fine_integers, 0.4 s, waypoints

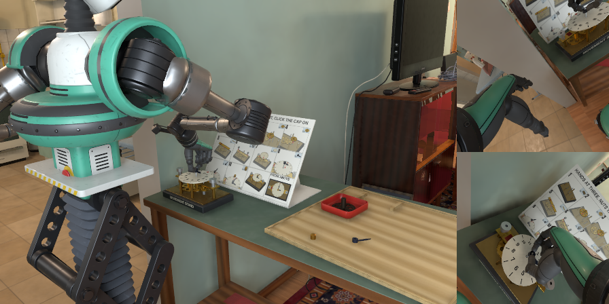R 411 108 923, 1 0 -100, 95 32 1, 3, tips 18 33 106, 18 58 108, 6 45 63, -10 43 56, -22 42 51. L 229 382 941, 0 1 -100, -100 0 0, 96, tips 15 12 123, 21 -106 124, 4 -106 125, -13 -107 122, -28 -104 102. Base. Camera -470 -890 1390, 69 66 -29, 68 -73 -5
41055,10781,92339,18255,25392,81,279,1817,3335,10647,1844,5776,10813,636,4453,6318,-1010,4303,5613,-2202,4214,5109,22869,38182,94140,-22211,22171,62,9600,1505,1199,12308,2111,-10567,12423,400,-10621,12529,-1255,-10688,12155,-2815,-10437,10222,0,0,0

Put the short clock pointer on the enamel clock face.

41038,10716,90603,17982,25555,87,0,1812,3875,10351,1976,5124,10429,634,4458,6395,-1030,4253,5633,-2152,4165,5154,22880,38147,94147,-22211,22171,70,9600,1502,1199,12308,2112,-10567,12423,400,-10620,12530,-1256,-10690,12154,-2816,-10436,10223,-3,-10,-3
